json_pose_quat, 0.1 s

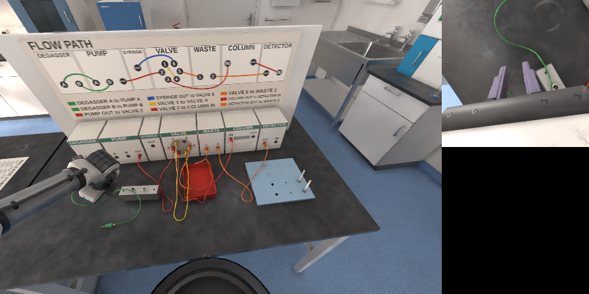R 637 357 113, 21 46 -86, 91 -41 0, 26. Base. Head -8 44. Camera 251 -12 660, 71 -10 -69, -14 -99 0
{"arm": {"position": [0.637, 0.357, 0.113], "rotation": [0.141, -0.809, -0.526, -0.221], "gripper": 0.026}, "base": [0.000, 0.000, 0.000], "head": [-0.138, 0.767]}

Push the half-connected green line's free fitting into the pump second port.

{"arm": {"position": [0.611, 0.342, 0.104], "rotation": [0.156, -0.763, -0.592, -0.206]}}
